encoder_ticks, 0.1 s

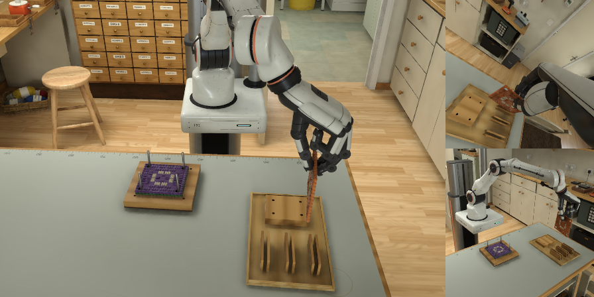R joints -9 37 57 9 88 -107, 724 230 237, 7 -1 -100, 13 99 -1, 2, tips 22 55 176, 33 78 178, 9 77 178, -15 61 80, -31 59 73. Torso joints 455. Base. Camera 1461 37 772, -83 0 -56, 0 100 1
1951,2466,2692,2156,3055,828,2,22,55,176,33,78,178,9,77,178,-15,61,80,-31,59,73,455,0,0,2048

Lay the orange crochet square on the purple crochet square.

1979,2467,2689,2130,3094,896,0,24,73,170,32,68,175,8,68,174,-14,60,80,-31,59,73,455,0,0,2048
